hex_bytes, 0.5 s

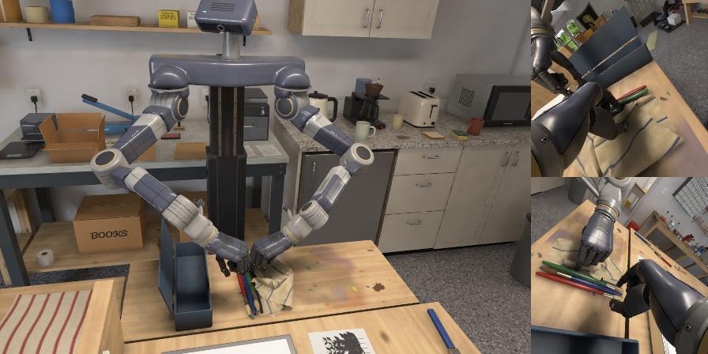R -49 679 800, 10 99 2, 99 -10 2, 16, tips 15 25 125, 15 68 126, 7 43 74, -10 40 66, -21 39 60. L 15 753 910, -23 97 -5, 90 24 36, 10, tips 15 -29 124, 15 -65 125, 6 -44 74, -10 -40 66, -21 -39 59. Base. Camera 777, 2 44 90, 100 -5 0

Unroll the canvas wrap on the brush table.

800800800800800800D638008008008008008008008008008008008008008008007FB810829800800800FCF8017E280680C84180980080081980080081A801800819800800800
